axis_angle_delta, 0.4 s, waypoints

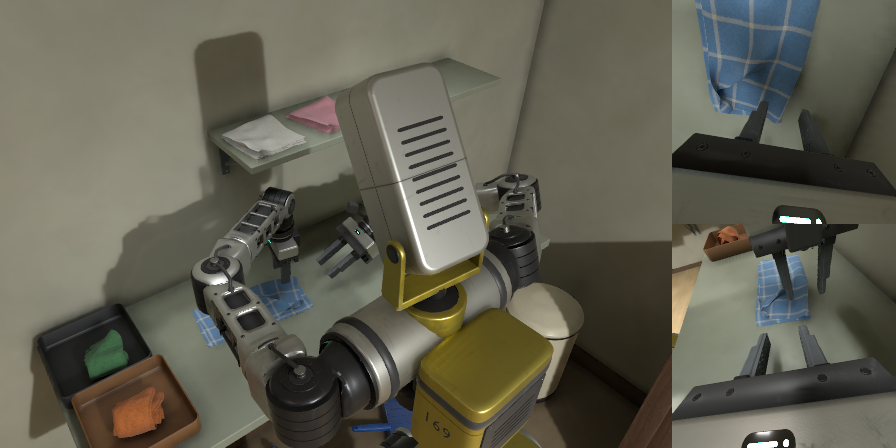R 459 -152 51, 17 85 -50, 98 -17 5, 41. L 524 -62 44, 8 -3 -100, 96 -25 8, 44. Base. Camera -303 468 917, 61 -52 -60, -65 -76 0

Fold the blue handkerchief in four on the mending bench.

right position: 0.6 -0.1 -0.2; rotation: 0.63 0.72 -0.29 3.6
left position: 0.0 0.1 0.0; rotation: -0.09 -0.87 0.49 0.2
